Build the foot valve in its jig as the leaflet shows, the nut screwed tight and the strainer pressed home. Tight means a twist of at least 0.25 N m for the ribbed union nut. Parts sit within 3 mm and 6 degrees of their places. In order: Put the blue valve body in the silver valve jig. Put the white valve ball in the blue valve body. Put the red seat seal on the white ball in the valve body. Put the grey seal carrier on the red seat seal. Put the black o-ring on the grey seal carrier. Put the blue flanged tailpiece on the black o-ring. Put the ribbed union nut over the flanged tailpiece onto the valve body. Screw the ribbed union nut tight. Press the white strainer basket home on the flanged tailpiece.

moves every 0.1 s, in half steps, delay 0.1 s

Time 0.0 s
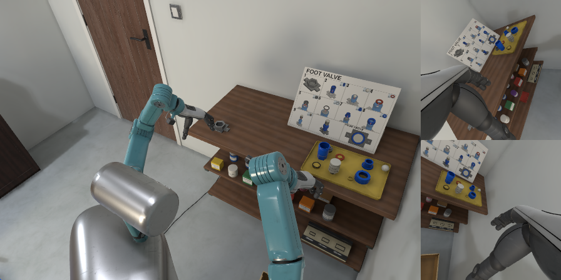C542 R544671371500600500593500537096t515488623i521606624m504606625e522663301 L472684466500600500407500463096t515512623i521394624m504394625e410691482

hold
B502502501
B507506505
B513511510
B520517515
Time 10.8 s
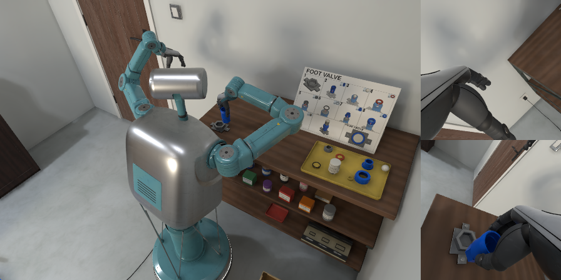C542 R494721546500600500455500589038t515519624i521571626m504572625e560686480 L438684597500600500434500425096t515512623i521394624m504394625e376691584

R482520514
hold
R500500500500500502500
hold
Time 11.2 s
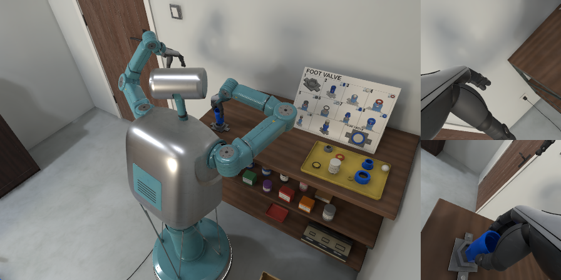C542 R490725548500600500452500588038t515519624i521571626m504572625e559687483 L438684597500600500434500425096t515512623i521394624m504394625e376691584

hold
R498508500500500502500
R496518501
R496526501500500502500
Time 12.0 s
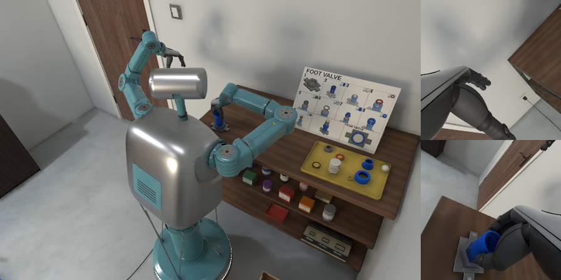C542 R490731548498600500452499588038t515519624i521571626m504572625e559692482 L438684597500600500434500425096t515512623i521394624m504394625e376691584

R500504500
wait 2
Rt500509499i500494499m501497500
Rt499500500i500499500m500499500
Rt500499500i500501500m500501500
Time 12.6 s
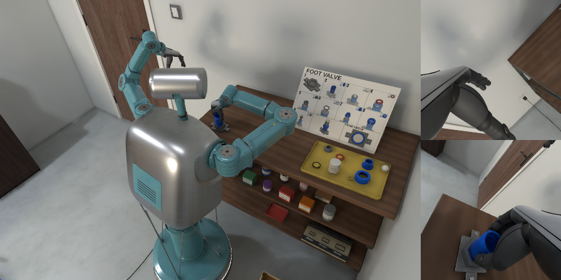C542 R489733548498600500452499588040t515517625i521572626m504573626e559693482 L438684597500600500434500425096t515512623i521394624m504394625e376691584

Rt500499500i500502500m500502500
Rt500499500i500502500m500502500
Rt500498500i500503500m500503500
Rt500492500i500509500m500508500
Ri500510500m500509500
Rt500495500
Rt500499500
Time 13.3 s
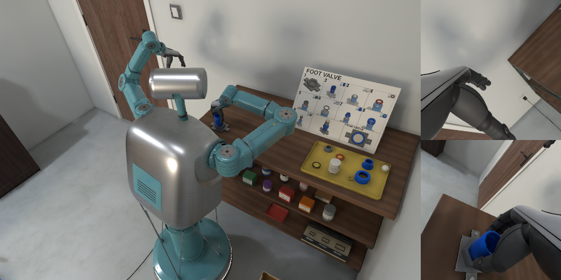C542 R489733548498600500452499588055t515511625i521581626m504581626e559692482 L438684597500600500434500425096t515512623i521394624m504394625e376691584

hold
hold
R500492500
R500478500
R502468500
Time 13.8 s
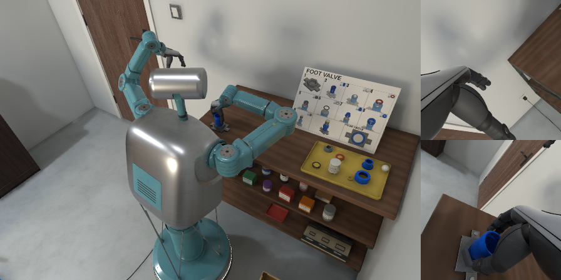C542 R490732548498600500452499588059t515510625i521584626m504584626e559692482 L438684597500600500434500425096t515512623i521394624m504394625e376691584

R504464499
R513468495
R522474487500504500500
R531482483500508500500
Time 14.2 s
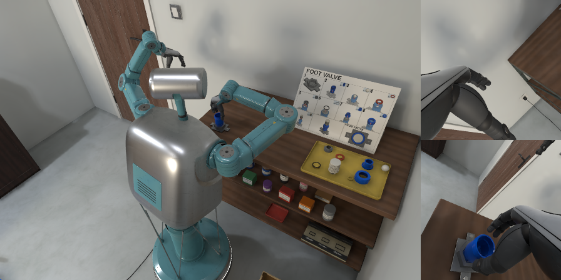C542 R491725547498600500452499588059t515510625i521584626m504584626e560688480 L438684597500600500434500425096t515512623i521394624m504394625e376691584

R533486483500508502500
R537490482502510502500
R543492479502510500500
R553492472500512500500
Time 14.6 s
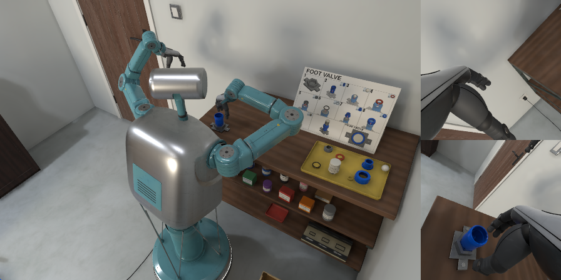C542 R499722543498600502459497591059t515510625i521584626m504584626e565688473 L438684597500600500434500425096t515512623i521394624m504394625e376691584

R568490465500516500500
R587492455502520502500e535500413
R603492448504526501500
R613492444504530501500
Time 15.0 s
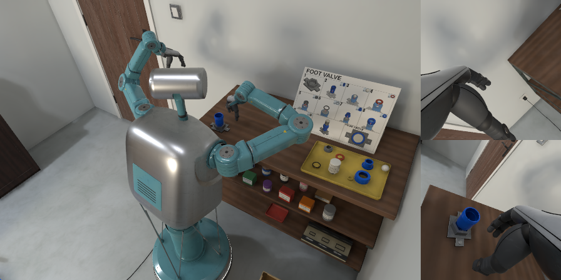C542 R512720537497600503468496595059t515510625i521584626m504584626e570688461 L438684597500600500434500425096t515512623i521394624m504394625e376691584

R616492441502532500500
R618492438502534500500
R617494435504538499500
R619498432504540499500e488504386
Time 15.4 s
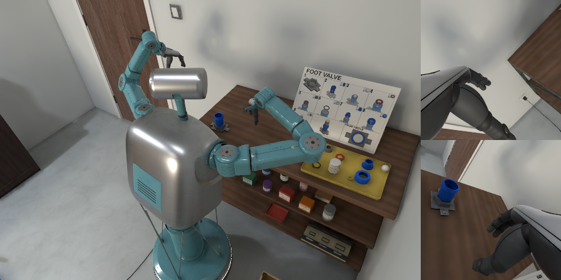C542 R536718524498600507491493599059t515510625i521584626m504584626e575691436 L438684597500600500434500425096t515512623i521394624m504394625e376691584

R619500434504540499500
R617502437504540499500
R617506437504542497500
R617506437505542497500
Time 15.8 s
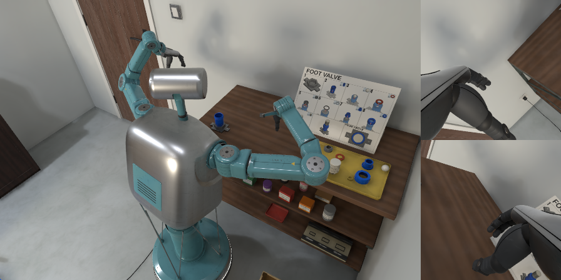C542 R561718510500599511520489597059t515510625i521584626m504584626e571693413 L438684597500600500434500425096t515512623i521394624m504394625e376691584

R616508437505542497500
R615508435504542497500
R617510435503542495500
R617510435503540495500
